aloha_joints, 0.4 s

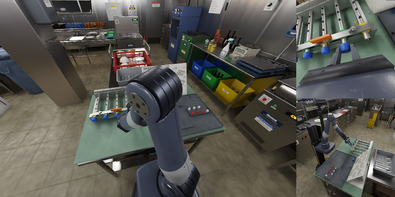R joints -37 28 117 -107 29 135, 479 185 77, 76 0 -65, 0 -100 0, 31. Torso joints 526. Base. Camera 21 136 656, 70 -16 -69, -22 -98 0
[-0.639, 0.493, 2.051, -1.866, 0.498, 2.353, 0.28, 0.526, 0.000, 0.000, 0.000]

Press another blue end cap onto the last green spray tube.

[-0.639, 0.525, 2.054, -1.927, 0.509, 2.423, 0.00, 0.526, 0.000, 0.000, 0.000]
